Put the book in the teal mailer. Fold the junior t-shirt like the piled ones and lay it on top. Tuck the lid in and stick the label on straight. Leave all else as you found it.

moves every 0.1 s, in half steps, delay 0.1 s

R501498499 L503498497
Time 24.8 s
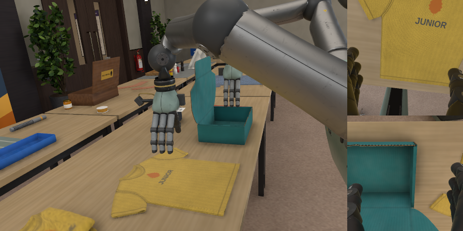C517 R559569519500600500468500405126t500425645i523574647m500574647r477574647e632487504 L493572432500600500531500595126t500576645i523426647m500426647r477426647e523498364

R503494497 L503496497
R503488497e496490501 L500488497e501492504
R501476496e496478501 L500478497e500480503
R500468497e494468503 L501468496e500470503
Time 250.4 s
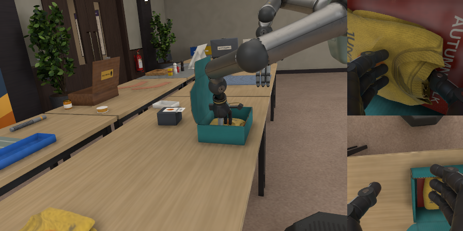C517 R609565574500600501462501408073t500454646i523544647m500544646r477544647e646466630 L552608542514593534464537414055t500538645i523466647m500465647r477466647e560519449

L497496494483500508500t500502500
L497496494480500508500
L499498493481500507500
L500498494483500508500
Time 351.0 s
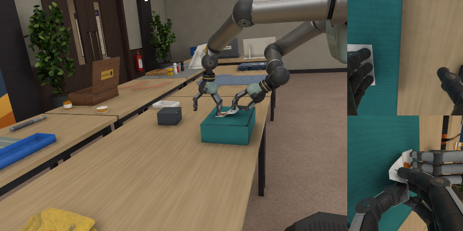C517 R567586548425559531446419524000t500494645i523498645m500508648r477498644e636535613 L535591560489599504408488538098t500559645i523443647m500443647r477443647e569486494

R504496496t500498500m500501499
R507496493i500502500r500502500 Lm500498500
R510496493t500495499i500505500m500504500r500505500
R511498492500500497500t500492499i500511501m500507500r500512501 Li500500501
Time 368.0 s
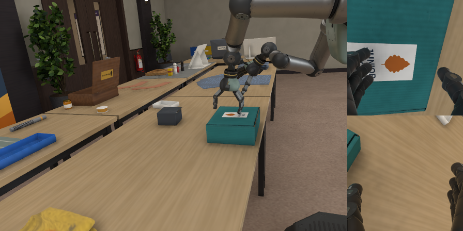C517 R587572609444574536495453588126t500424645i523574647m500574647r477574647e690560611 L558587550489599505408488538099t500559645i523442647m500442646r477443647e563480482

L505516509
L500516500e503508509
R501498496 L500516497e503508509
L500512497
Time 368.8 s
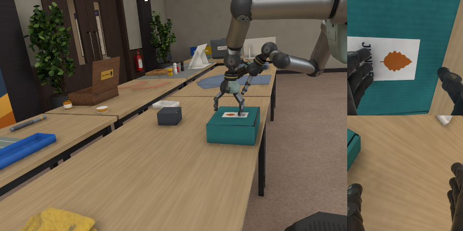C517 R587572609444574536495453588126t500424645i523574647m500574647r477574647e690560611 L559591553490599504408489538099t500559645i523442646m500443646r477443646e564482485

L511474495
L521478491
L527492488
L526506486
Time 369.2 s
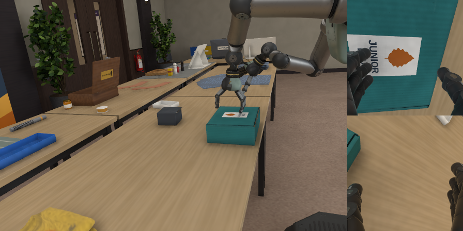C517 R587572609444574536495453588126t500424645i523574647m500574647r477574647e690560611 L562588552489599505408488538098t500559645i523443646m500443646r477442647e564480484

L516516490
L507518493
L503518497
L501514499
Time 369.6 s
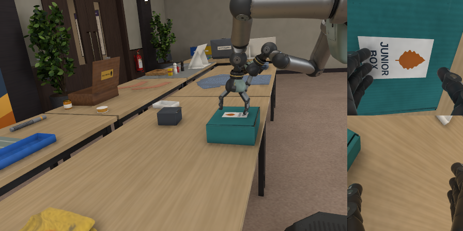C517 R587572609444574536495453588126t500424645i523574647m500574647r477574647e690560611 L565590550489599505408488538098t500559645i523443646m500443646r477442647e564481483

L501510499
L503508497
L503496497m500500501
L503484494
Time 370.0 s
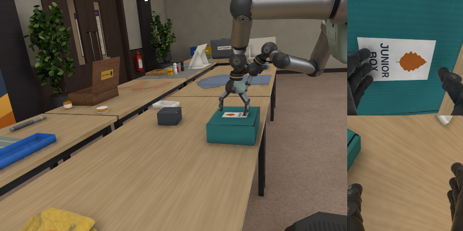C517 R587572609444574536495453588126t500424645i523574647m500574647r477574647e690560611 L565591550490599504408489538098t500559645i523443646m500443646r477443646e564482484

L500476489
L497476483
L495492480
L493506481
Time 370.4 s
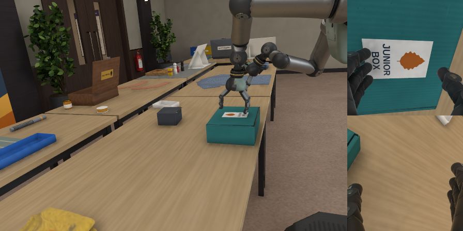C517 R587572609444574536495453588126t500424645i523574647m500574647r477574647e690560611 L565588549489599505408488538099t500559645i523443646m500442647r477442647e563480481

L495516489
L499516496
L501514499
L501512499e503504509
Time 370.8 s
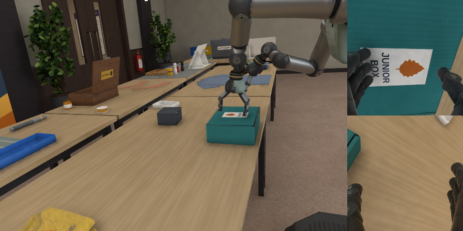C517 R587572609444574536495453588126t500424645i523574647m500574647r477574647e690560611 L564590546489599505408488538099t500559645i523443646m500443647r477442647e562481480

hold
hold
hold
hold
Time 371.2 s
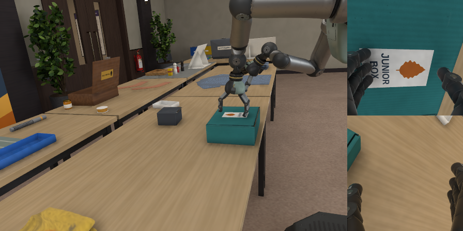C517 R587572609444574536495453588126t500424645i523574647m500574647r477574647e690560611 L564591547490599504408489538099t500559645i523443646m500442647r477442647e562481480

hold
L501504499
L501500499
L499500499i500499500
L496500501
L493500501m500501500
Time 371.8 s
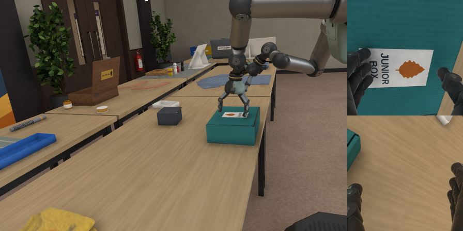C517 R587572609444574536495453588126t500424645i523574647m500574647r477574647e690560611 L563591547490599504408489538100t500559645i523442646m500441647r477442647e562481480

L491502503
L489502503m500503500
L489502503i500501500
L490502501m500503500
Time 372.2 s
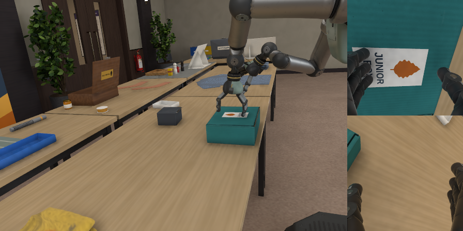C517 R587572609444574536495453588126t500424645i523574647m500574647r477574647e690560611 L561591548490599504408489538100t500559645i523441646m500441646r477442646e563481481

L490502501i500502501m500503500r500501500
Li500502501
Li500503501m500500501r500502501
Li500504501
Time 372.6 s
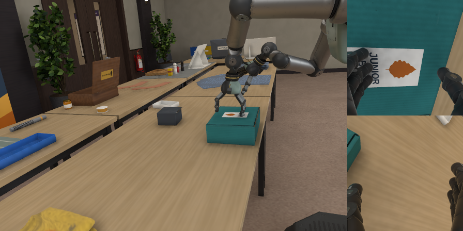C517 R587572609444574536495453588126t500424645i523574647m500574647r477574647e690560611 L560591548490599504408489538097t500559645i523441647m500444647r477442647e563481481

Li500505501m500499500r500501500
hold
L494500500m500498500
L489500503i500504501
L483500505m500499500
L480500505i500504500
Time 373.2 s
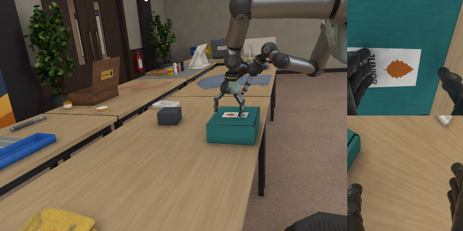C517 R587572609444574536495453588126t500424645i523574647m500574647r477574647e690560611 L558591549490599504408489538099t500559645i523442647m500442647r477443647e563481482

L477502508m500501500
L477500508
L476498507i500501500m500502500
L479498507i500499500m500503500
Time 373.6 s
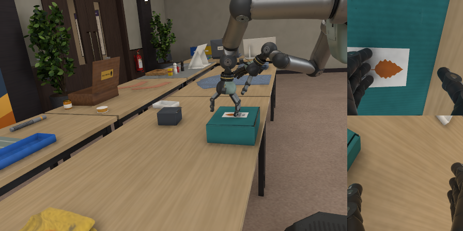C517 R587572609444574536495453588126t500424645i523574647m500574647r477574647e690560611 L554591551490599504408489538101t500559645i523445647m500441646r477443646e563482483

L479498507i500497500
L477498505
L477500505m500500501
L477500505m500499500
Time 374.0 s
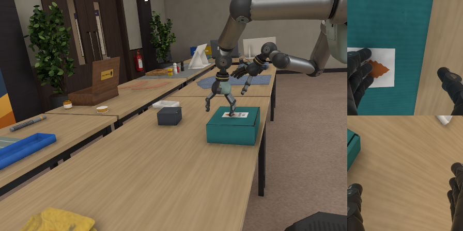C517 R587572609444574536495453588126t500424645i523574647m500574647r477574647e690560611 L549591553489599505408488538098t500559645i523443647m500443646r477443646e564483485

L477500505
L477498505
L480498508
L486500511
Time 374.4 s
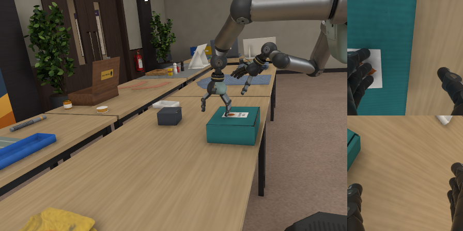C517 R587572609444574536495453588126t500424645i523574647m500574647r477574647e690560611 L543591554489599504408488538099t500559645i523442647m500442646r477443646e565484486

L497500517
L507500519
L514500512
L517500503i500501500
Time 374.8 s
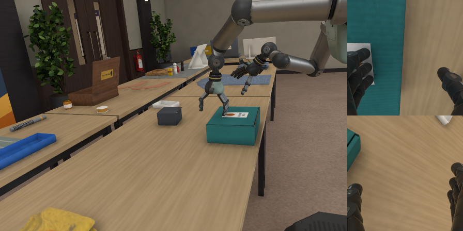C517 R587572609444574536495453588126t500424645i523574647m500574647r477574647e690560611 L542591558489599504408488538099t500559645i523442646m500442646r477443646e567485490

L520500495
L523500489r500499500
L526502486
L526502486
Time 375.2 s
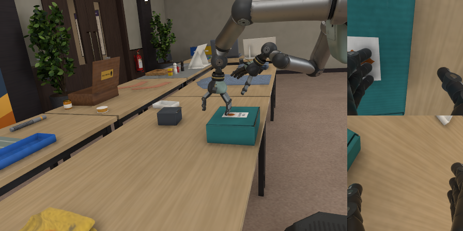C517 R587572609444574536495453588126t500424645i523574647m500574647r477574647e690560611 L546591558489599505408488538098t500559645i523444646m500443646r477443646e566485490

L526502486i500498500
L524502485
L526502484
L526502484i500497501e499494496
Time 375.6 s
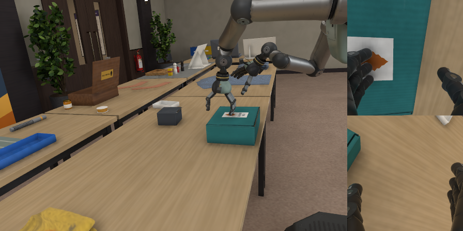C517 R587572609444574536495453588126t500424645i523574647m500574647r477574647e690560611 L551591556489599505408488538098t500559645i523444646m500443646r477443646e565484487

L526502486m500499501
L526502486i500496500r500499500
L527502488i500494500
L527502488i500493499m500501500
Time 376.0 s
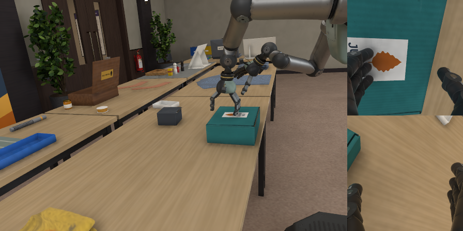C517 R587572609444574536494453588126t500424645i523574647m500574647r477574647e690560611 L556591554489599504408488538100t500559645i523446647m500442647r477443647e565482486

L527502488i500493499
L526504486m500500499
L526504486
L526502486m500497499
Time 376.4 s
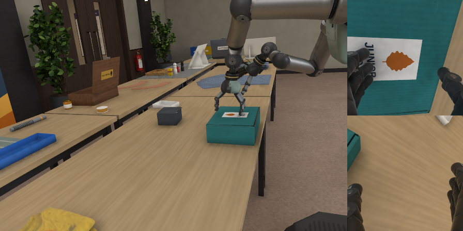C517 R587572609444574536495453588126t500424645i523574647m500574647r477574647e690560611 L561591552489599504408488538097t500559645i523441647m500445647r477442647e564482484

L523502489
L517502492i500497500
Lm500500501
L504504496
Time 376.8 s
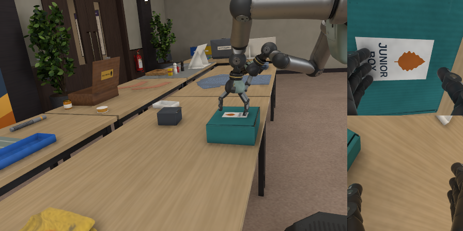C517 R587572609444574536495453588126t500424645i523574647m500574647r477574647e690560611 L565591551489599504408488538099t500559645i523442647m500442646r477442647e564482484

Lm500501500
Lm500501500
L504502496i500497499
L503492494
L506482492
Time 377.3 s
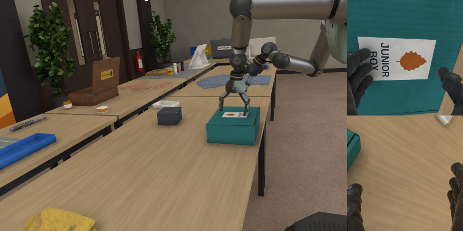C517 R587572609444574536495453588126t500424645i523574647m500574647r477574647e690560611 L565591550490599504408489538099t500559645i523442646m500443647r477442647e564482484

L513474488504500507500i500501500
L524474482505500511500
L536478474505500514500i500502501
L544484471507500516500
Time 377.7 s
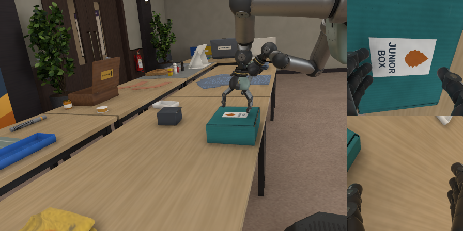C517 R587572609444574536494453588126t500424645i523574647m500574647r477574647e690560611 L569586548484598507409482538098t500559645i523441646m500443647r477442647e563478481

L546486473507500519500i500501500
L546488475508498520500i500501500
L546504475508498520500e515494533
L544520477508500520500
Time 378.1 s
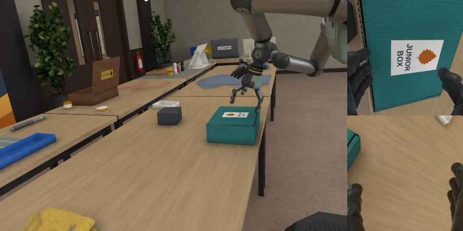C517 R587572609444574536495453588126t500424645i523574647m500574647r477574647e690560611 L578584542470595513412468535099t500559645i523442647m500443647r477442647e564475482

L530532485505500514500
L514540495503500506500
L501538496
L500528497
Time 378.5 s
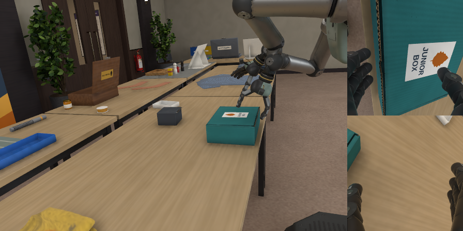C517 R587572609444574536495453588126t500424645i523574647m500574647r477574647e690560611 L583591540463591516415459534099t500559645i523442647m500443647r477442647e567479490

L497512500
L494502500
L489498503
L484498504
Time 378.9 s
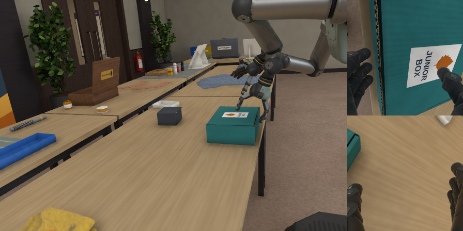C517 R587572609444574536495453588126t500424645i523574647m500574647r477574647e690560611 L582594541463591516415460534099t500559645i523442647m500443647r477442647e567482490

L483498505
L482498504
L480496505r500501500
L481496507
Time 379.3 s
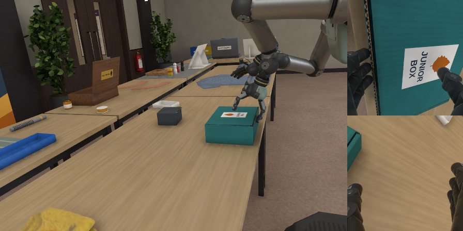C517 R587572609444574536495453588126t500424645i523574647m500574647r477574647e690560611 L577594542463592515415460535099t500559645i523442646m500442647r477442646e566482488

L484498507
L484498507i500502500
L483498505
L480498505m500502500
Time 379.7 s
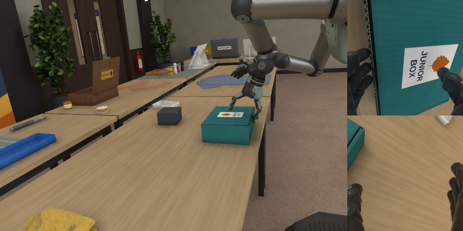C517 R587572609444574536495453588126t500424645i523574647m500574647r477574647e690560611 L574594544463592515415460534099t500559645i523442646m500442647r477442646e565482487

L486498503
L491498503
hold
Li500502501
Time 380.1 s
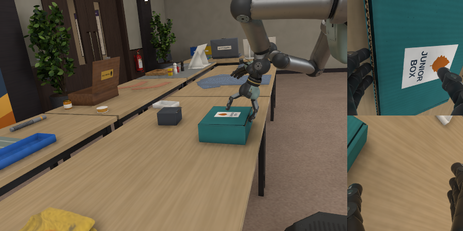C517 R587572609444574536495453588126t500424645i523574647m500574647r477574647e690560611 L571594545463592515415460534099t500559645i523442646m500442646r477442646e565482486

hold
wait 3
L509490495t500504500i500498500m500497501r500497500
L516476490t500507500i500493500m500493501r500493500
L513458485t500510500i500489500m500490500r500490500e503466494
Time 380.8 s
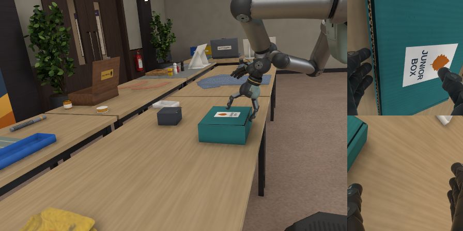C517 R587572609444574536495453588126t500424645i523574647m500574647r477574647e690560611 L572592545463591516415460535102t500561645i523442647m500441647r477441646e565482486

L507444482t500511500i500489500m500489500r500489500
L499438482t500509500i500490500m500491500r500490500
L490436481t500506500m500494500
L485440476t500504500
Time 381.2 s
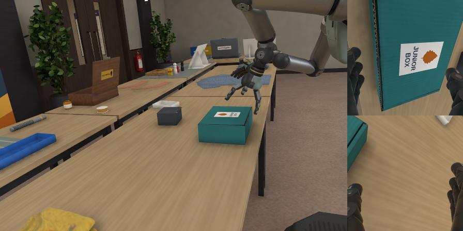C517 R587572609444574536495453588126t500424645i523574647m500574647r477574647e690560611 L573580542463591516415459534126t500573645i523427647m500427647r477427646e565473483

L482448470499496499500
L475464460500490497500
L470480449499486496500
L466488441499486496500
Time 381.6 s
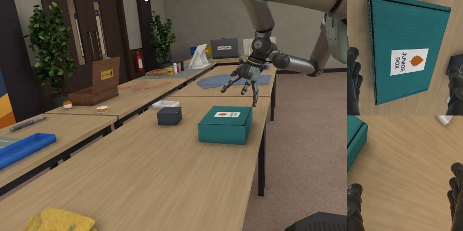C517 R587572609444574536495453588126t500424645i523574647m500574647r477574647e690560611 L568571535463592514413461530126t500576645i523426647m500426647r477426646e563466473

L466490441499486496500e490490440
L469490444499486496500e493488440
L469488444499484493500e495492441
L467488443499484493500
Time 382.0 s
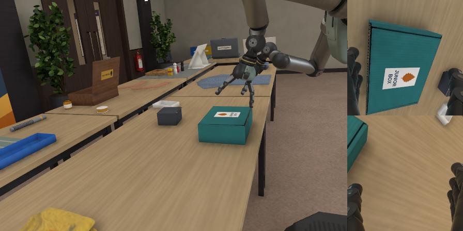C517 R587572609444574536495453588126t500424645i523574647m500574647r477574647e690560611 L561569522466593509409464521126t500576645i523426647m500426647r477426646e561463460

L467490443499486496500
L464490443499486496500
L463488444499484496500
L463486444499484496500
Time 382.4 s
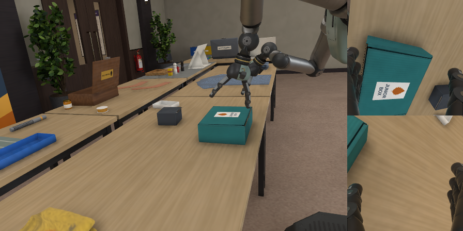C517 R587572609444574536495453588126t500424645i523574647m500574647r477574647e690560611 L553567510469595505406469511126t500576645i523426647m500426647r477426646e561463446

L463486444499486496500
L464486443500486494500e511496448
L469486444500486494500
L474488456499488496500
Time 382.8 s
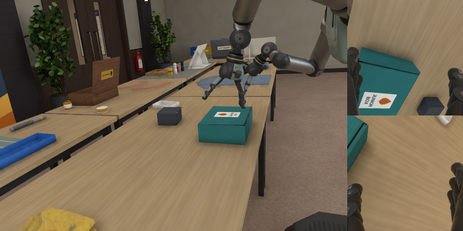C517 R587572609444574536495453588126t500424645i523574647m500574647r477574647e690560611 L545564498472596501404472501126t500576645i523426647m500426647r477426646e562462433

L482494467497490497500
L490498484
L499498496
hold
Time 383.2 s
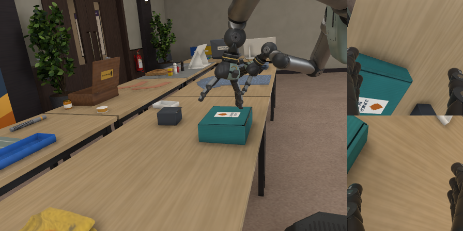C517 R587572609444574536494453588126t500424645i523574647m500574647r477574647e690560611 L541563493474597499403474495126t500576645i523426647m500426647r477426646e563462427

hold
hold
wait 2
L501500501
hold
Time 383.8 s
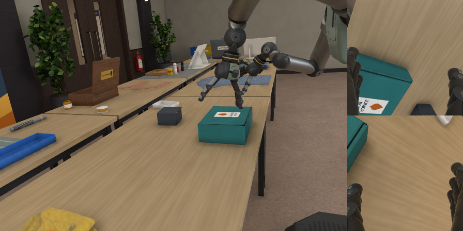C517 R587572609444574536494453588126t500424645i523574647m500574647r477574647e690560611 L541563493474597498404474496126t500576645i523426647m500426647r477426646e563462427

hold
hold
hold
hold
